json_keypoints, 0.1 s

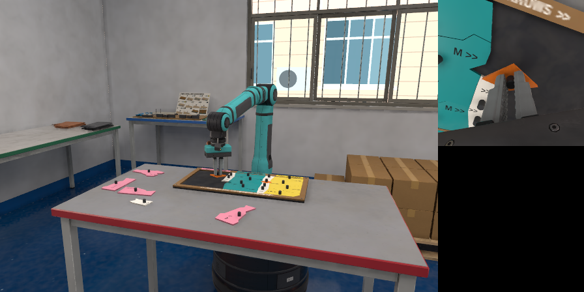R 545 -96 61, 0 -1 -100, 51 -86 0, 10. Base. Camera 1852 340 477, -93 -31 -21, -31 95 0
{"arm": {"points": [545.0, -95.2, 181.0, 536.9, -83.0, 60.9, 552.5, -109.0, 61.0]}, "base": [0.0, 0.0, 0.000]}

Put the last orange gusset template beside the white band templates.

{"arm": {"points": [534.0, -79.4, 174.0, 529.0, -69.8, 54.0, 537.1, -88.6, 53.9]}}
